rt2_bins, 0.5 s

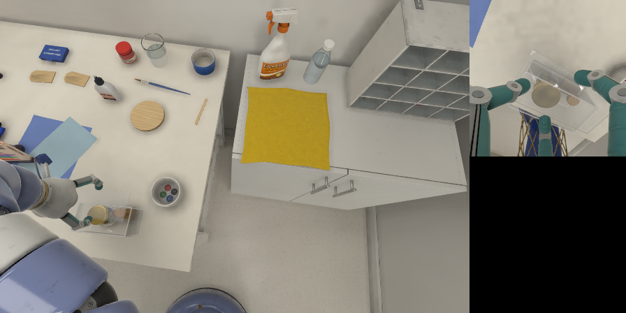R 706 -230 123, 2 0 -100, -68 -73 -1, 67, tips 0 -33 145, 43 20 146, -40 18 147. Camera 426 -494 710, 24 -21 -95, -60 -80 2

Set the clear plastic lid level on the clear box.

0 112 142 123 127 129 128 160 128 128 128 128 128 128 128 128 128
